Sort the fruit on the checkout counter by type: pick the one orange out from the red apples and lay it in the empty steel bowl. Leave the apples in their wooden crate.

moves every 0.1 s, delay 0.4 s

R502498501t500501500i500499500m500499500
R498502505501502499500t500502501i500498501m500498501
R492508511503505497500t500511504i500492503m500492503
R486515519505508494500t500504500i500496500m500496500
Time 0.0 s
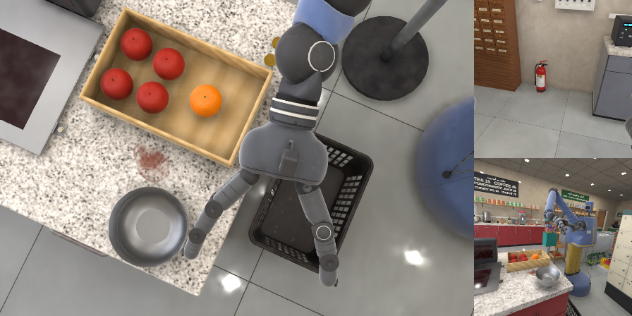C583 R515659237481529406402502521152t500408677i515590678m485590678e604563364

R481521526507511491500t500503499i500497499m500497499
R478524530508512490500t500504498i500496499m500496499
R478525532508514490500t500505501i500497501m500497501e499502501
R480523533508514490500t500500499i500499499m500499499e501507513
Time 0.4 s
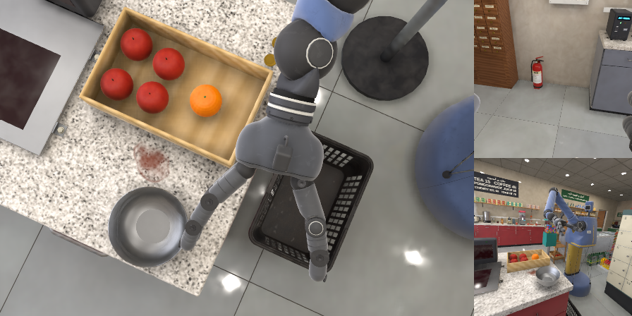C583 R512662240477532408403505526149t500414679i515586680m485586680e605562363

R482521536508515490500t500506499i500492499m500492499e502510520
R484518538508515491500t500508499i500492499m500492499e504511523
R487517538509515491500t500509499i500490499m500490499e505509520
R490516538510515492500t500507500i500491500m500491500e505510521
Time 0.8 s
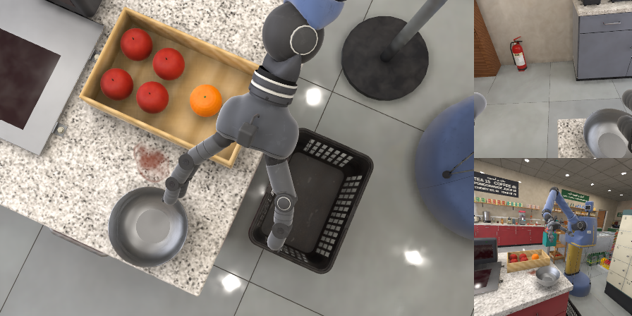C583 R502673253467546417411515544140t500419678i515582679m485582679e606561362

R493515537510515492500t500506500i500496500m500496500e505515526
R497515537511515492500t500506500i500495500m500495500e503516524
R500515536512514493500t500506500i500495500m500495500e501513517
R503516533512513493500t500507500i500490500m500490500e498511510
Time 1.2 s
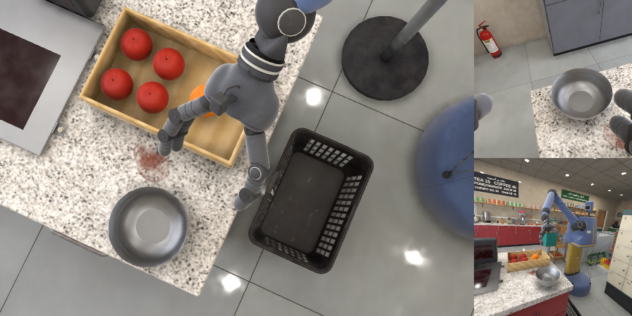C583 R494683269459560431425521563121t500427677i515571678m485571678e608565371

R506518531513513493500t500508500i500495500m500495500e493511506
R508519527515513494500i500495500m500495500e489510501
R510520525516512494500t500498500e486499487
R512522521516511494500t500507500i500489500m500489500e482496479
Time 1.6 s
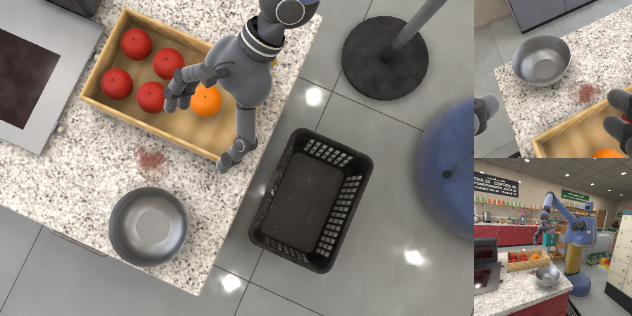C583 R492690286454573450442518580108t500434677i515564678m485564678e612570382

R514521518517509495500t500501500i500498500m500498500e478500478
R514520514516508496500t500507500i500494500m500494500e477499473
R512517511514506497500t500498500i500504500m500504500e478494467
R508510506510504498500i500503500m500503500e482494473
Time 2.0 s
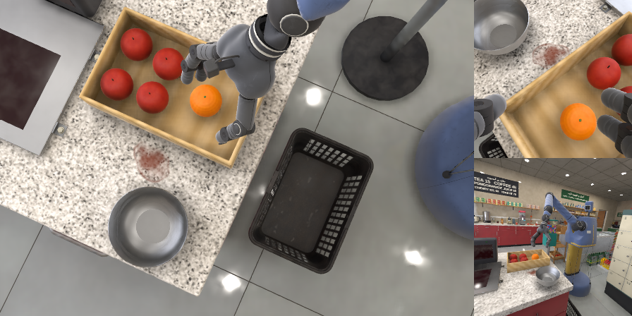C583 R495700299454585474459505591097t500439677i515558678m485558678e610573383

Re489499486
hold
R502498501501500500500
hold
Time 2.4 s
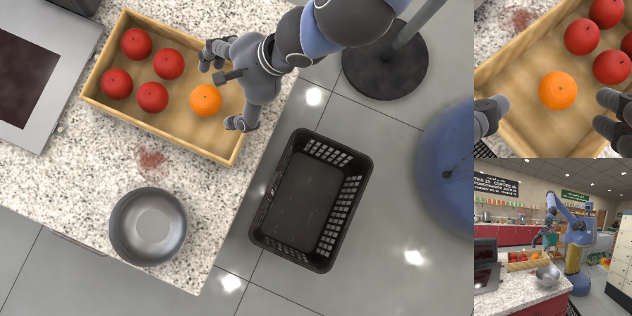C583 R500709305457590497468488594089t500443677i515555678m485555678e603571373

R501499500
R499503500
R497510502
R493519503
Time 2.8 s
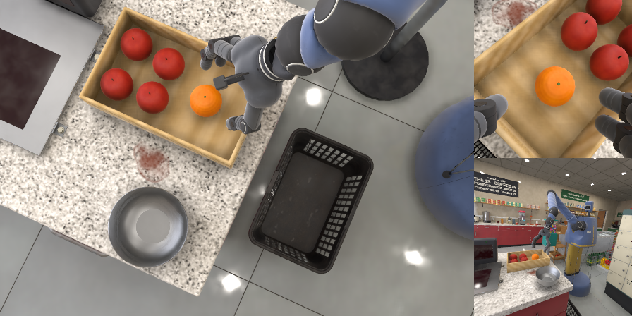C583 R501709305458591500469486594093t500441677i515557678m485557678e601569370

R490526503
R489528502
R490525502t500501500i500499500m500499500
R492520502t500505500i500495500m500495500
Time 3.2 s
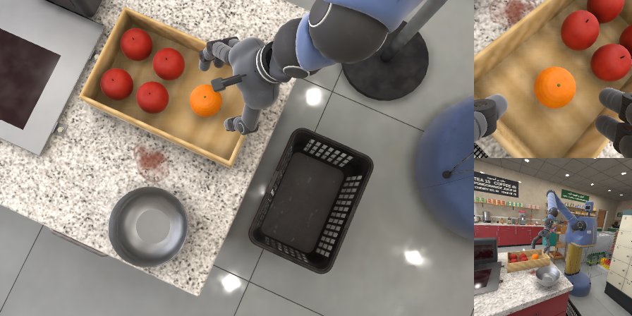C583 R499713306458591500469485594093t500441677i515557678m485557678e600570369

R495514501t500506500
R497508500t500511500i500488500m500488500
R499503500t500511500i500488500m500488500
R500500500t500511500i500488500m500488500
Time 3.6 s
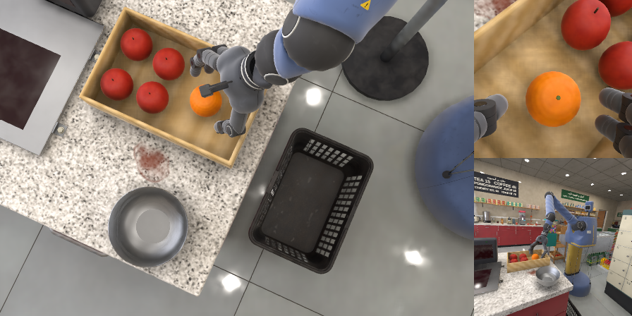C583 R494725306458591500469486594092t500442677i515556678m485556678e592578368

Rt500512500i500488500m500488500
Rt500503499i500498499m500498499
Rt500508498i500493499m500494499
Rt500514497i500488498m500490498
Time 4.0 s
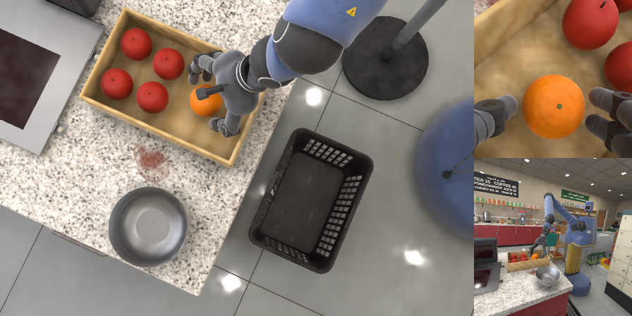C583 R492729306458591500469486594068t500454677i515544678m485544678e588581368

Rt500516497i500486498m500489498
hold
Rt500515497m500490498
Ri500488498
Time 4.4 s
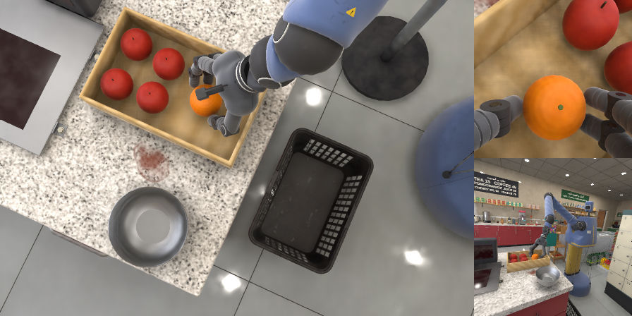C583 R492729306458591500469486594057t500459676i515540678m485538678e588581368

R503496501m500490498
Ri500487498
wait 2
R500491500m500489498
R499482499
R498470494
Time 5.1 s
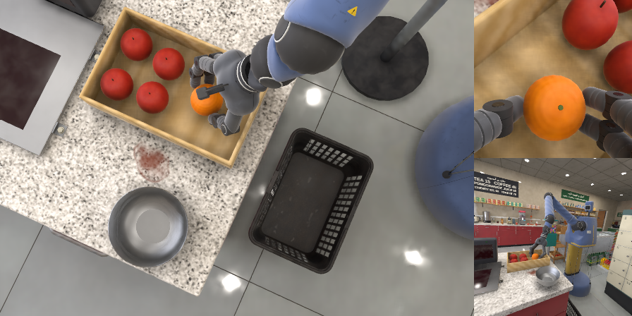C583 R493728306458591500469485594053t500461676i515538678m485536678e588581368

R496462488
R491459478
R487462469
R482469461
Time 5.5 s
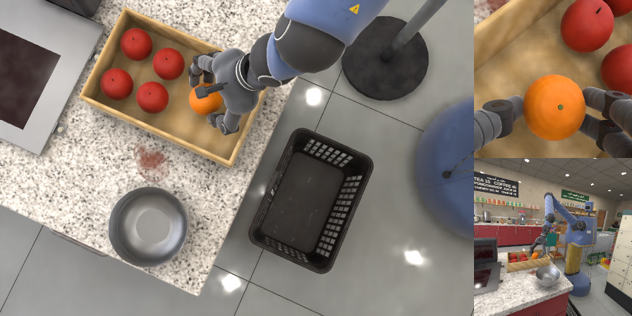C583 R492725306458591500469485594053t500461676i515538678m485536678e590579368

R480477457
R479484453500499501500
R480489453
R480493452
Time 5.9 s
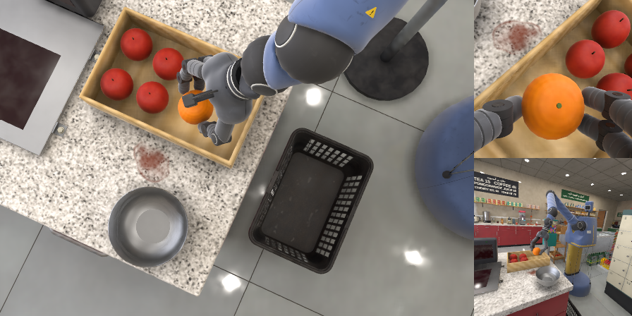C583 R488709297458591500469485594053t500461676i515538678m485536678e592573363

R480498453
R479503453
R480506455500500502500
R483509461
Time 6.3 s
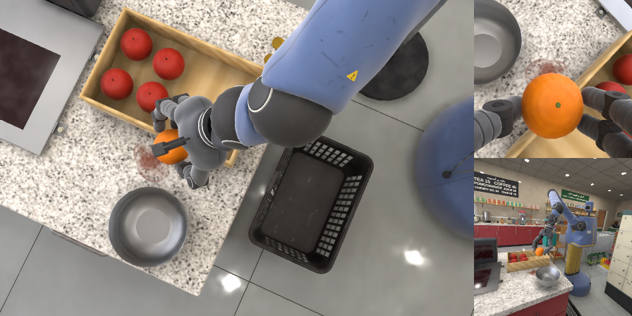C583 R479702277457591500469485594053t500461676i515538678m485535678e583574348

R487510469
R491510479t500515496
R495508486
R498504493
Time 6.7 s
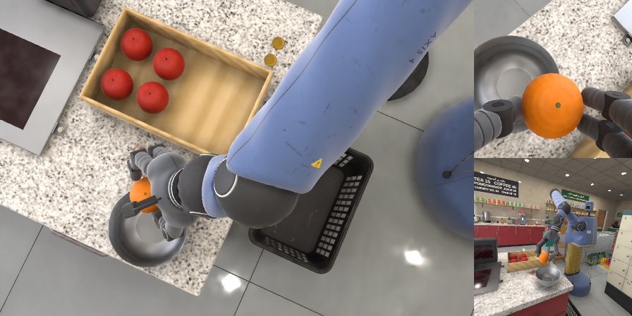C583 R469704257457590501469484594053t500461676i515538678m485535678e574579330

Rt500515497
hold
hold
R502505500
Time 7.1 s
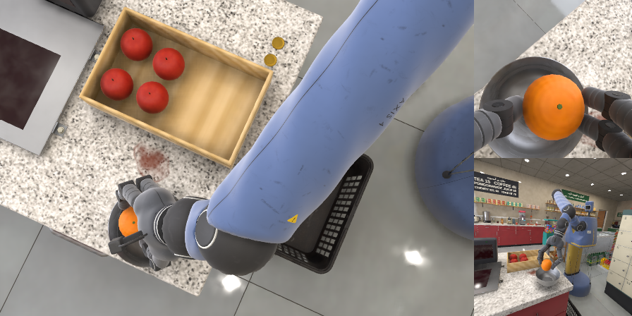C583 R464709246457590501469484594053t500461676i515538678m485535678e569583319

R501514499
R501521500
R501524500
R502523500
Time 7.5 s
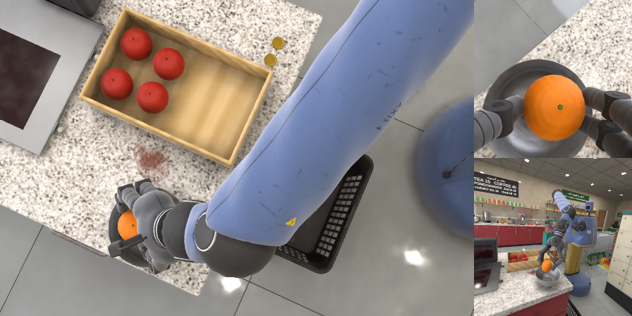C583 R464710245456590501469484594053t500461676i515538678m485535678e568583319

R502521500
R502516500
R502512500
R502508500
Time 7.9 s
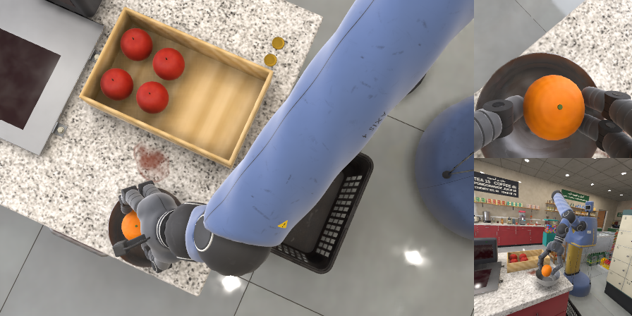C583 R464719245456590501469484594053t500461676i515538678m485535678e565587317

R501505501
R501502501
hold
hold
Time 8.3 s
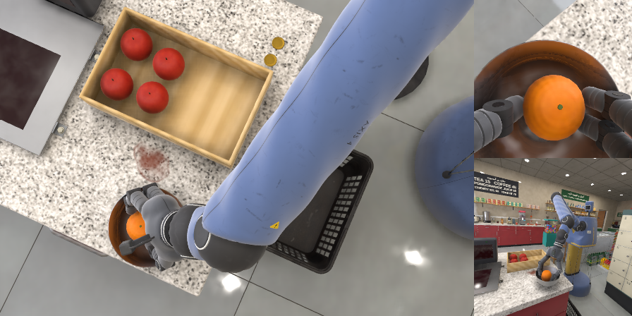C583 R464727245456590501469484594053t500461676i515538678m485535678e562592316

Rt500513497i500489497m500492498
R502500501t500506499i500495499m500498500
R502499501t500497500i500502500m500505500
Rt500494500i500505500m500507500
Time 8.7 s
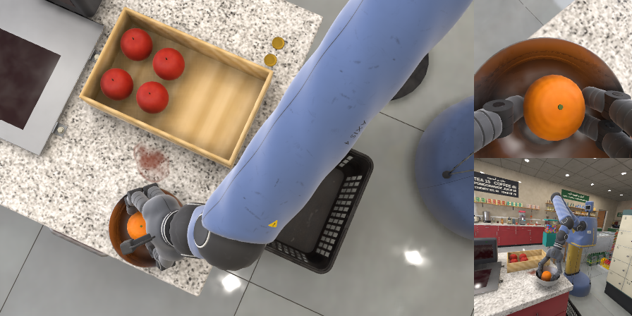C583 R464728245456590500469485594052t500462676i515538678m485535678e562593316

R502495501m500508500
R503490501t500495500m500510501
R504481501t500496500m500510501
R505471500t500495500i500503500m500510500
R507461500t500494500i500506500m500508499
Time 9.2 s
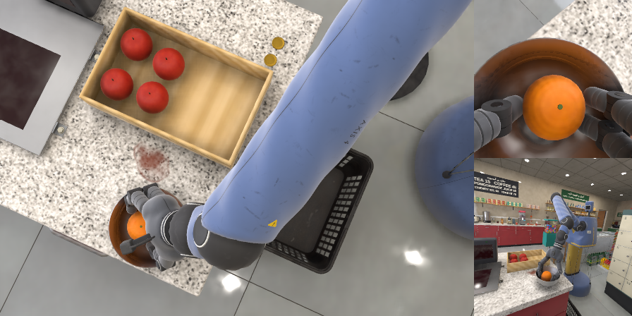C583 R464728245457590500469485594056t500459677i515540678m485536678e562592317

R510456500500500500500t500496500i500505500m500503500e511485507
R512453500t500490500i500511500m500508500
R513456501t500496500i500505500m500502500
R512465500t500490500i500511500m500509500
